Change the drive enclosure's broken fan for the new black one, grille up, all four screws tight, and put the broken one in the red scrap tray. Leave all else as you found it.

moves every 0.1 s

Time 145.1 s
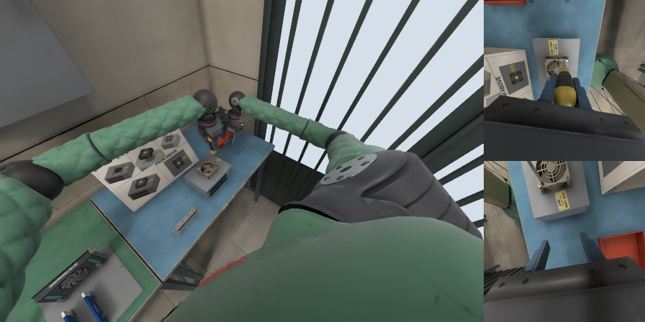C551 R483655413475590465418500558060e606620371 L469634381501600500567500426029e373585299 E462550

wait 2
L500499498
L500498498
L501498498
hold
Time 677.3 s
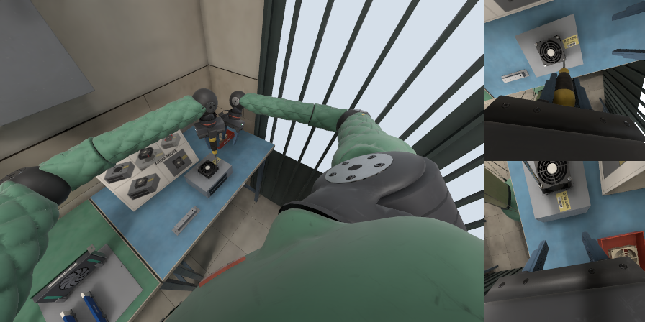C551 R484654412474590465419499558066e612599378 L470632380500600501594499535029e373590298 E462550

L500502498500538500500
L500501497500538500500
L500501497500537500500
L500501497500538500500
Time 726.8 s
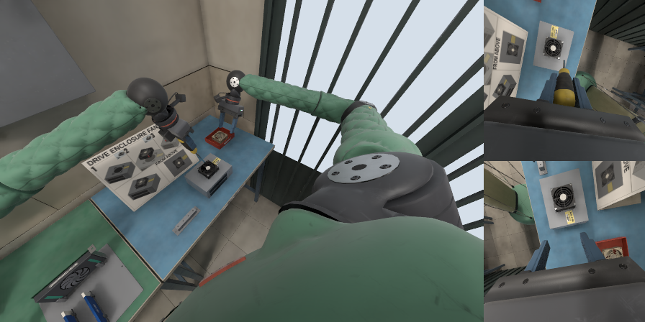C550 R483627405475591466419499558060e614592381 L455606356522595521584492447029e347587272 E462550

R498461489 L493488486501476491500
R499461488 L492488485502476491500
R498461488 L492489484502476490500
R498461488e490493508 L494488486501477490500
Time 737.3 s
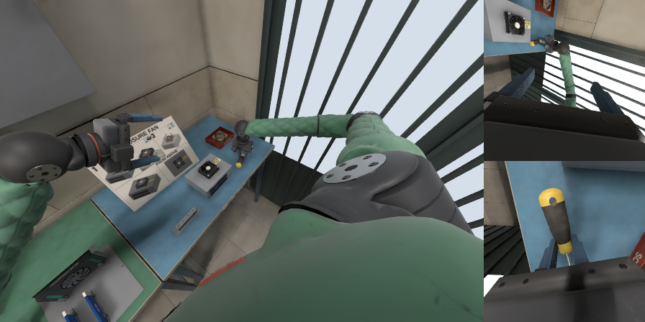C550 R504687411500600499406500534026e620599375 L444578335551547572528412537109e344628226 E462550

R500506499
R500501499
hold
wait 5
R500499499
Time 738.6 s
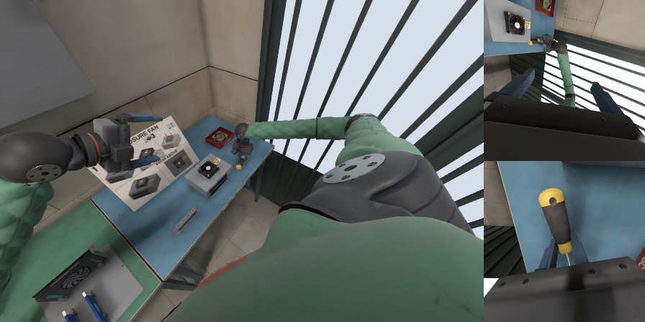C550 R504691411500600499406500534026e619601374 L444578335551547572528412537109e344629226 E462550

R500502499
R500501499
R500500498
R500500498
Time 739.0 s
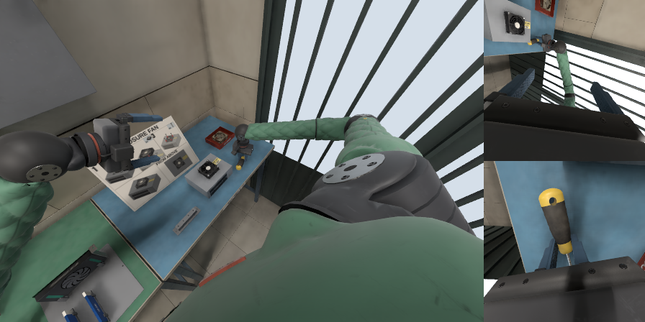C550 R504692411500600499406500534026e619602374 L444578335551547572528412537109e344628226 E462550

hold
R500500499
hold
R500500498
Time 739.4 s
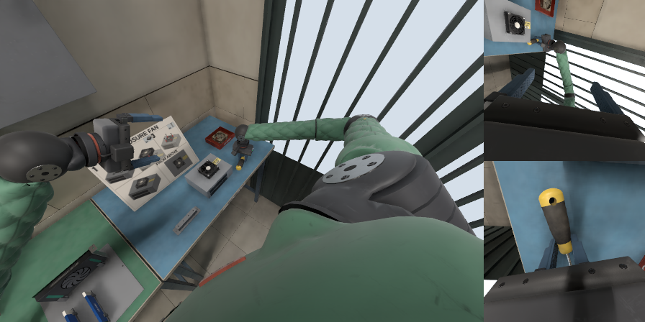C550 R504693411500600499406500534026e619602374 L444578335551547572528412537109e344628226 E462550

hold
R500500499
R500498499
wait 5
R500498499500500500524
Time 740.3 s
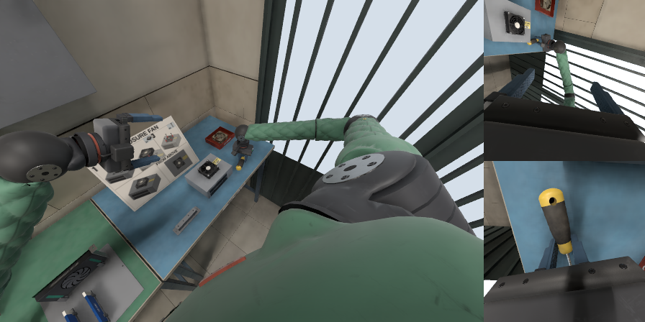C550 R504693411500600499406500534026e619602374 L444578335551547572528412537109e344628226 E462550

hold
hold
hold
hold
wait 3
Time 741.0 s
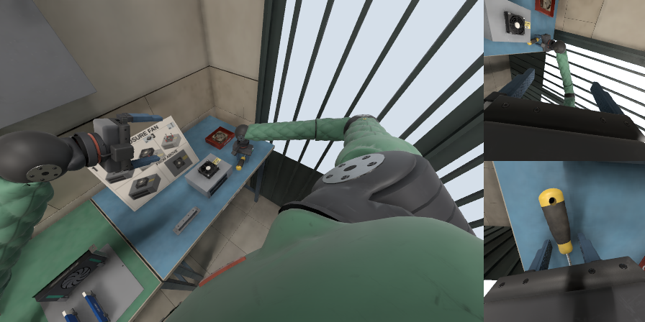C550 R504693411500600499406500534050e619602374 L444578335551547572528412537109e344629226 E462550

R499493498
R499486498
R500475499
R501466499
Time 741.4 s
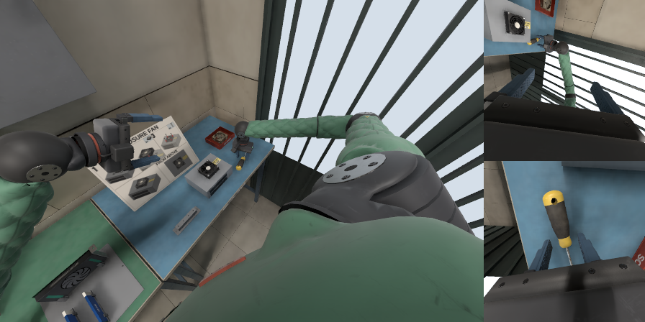C550 R504686411500600499406500534050e620600374 L444578335551547572528411537109e344629226 E462550

R500460499
R498458498500500500540
R497457497500500500540
R497457496500500500540
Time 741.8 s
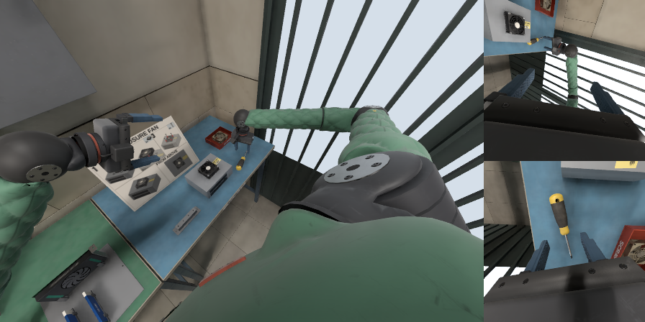C550 R503668410499600499406500534071e622593376 L444578335551547572528411537109e344628226 E462550

R496457496500500499540
R495459495500500499528
R494458495500500500500
R495459495
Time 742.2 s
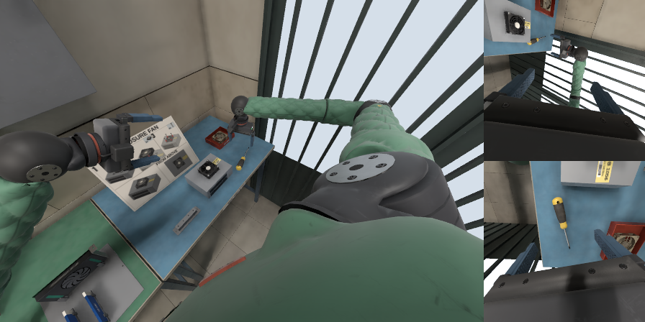C550 R501651409500600499406500534110e622589377 L444578335551547572528411537109e344628226 E462550

R494459495
R495463495
R496472496
R498481497
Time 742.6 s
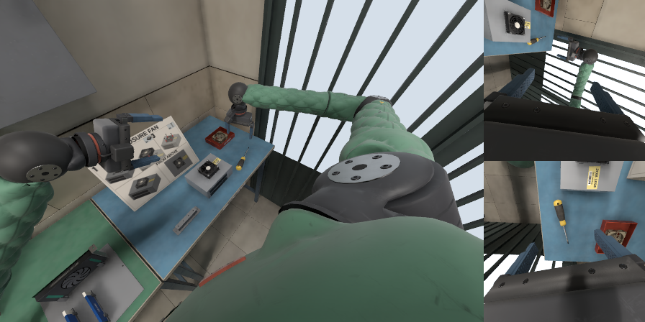C550 R499638408500600499406500534110e622586379 L444578335551547572528411537109e344629226 E462550

R499490498
hold
hold
hold
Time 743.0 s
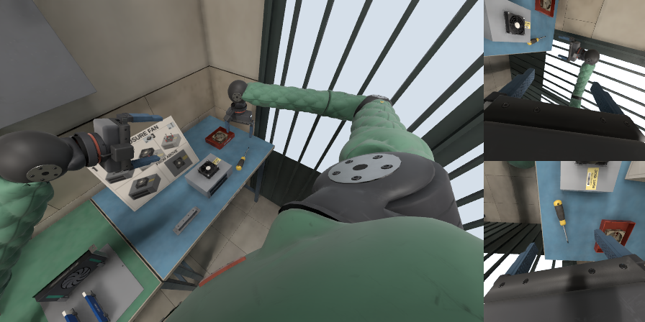C550 R499637408500600499406500534110e621585379 L444578335551547572528412537109e344628226 E462550

hold
hold
R500499498
hold
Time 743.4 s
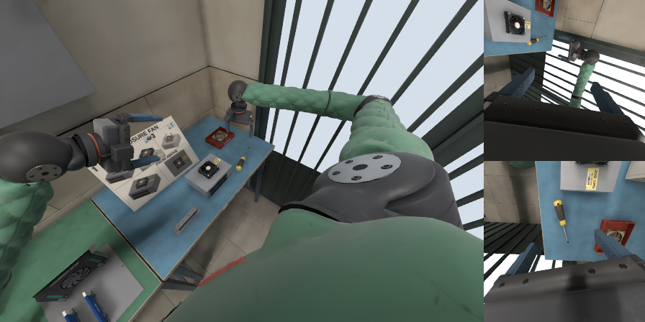C550 R499637408500600499406500534110e621585379 L444578335551547572528411537109e344628226 E462550

hold
hold
hold
hold
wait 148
done
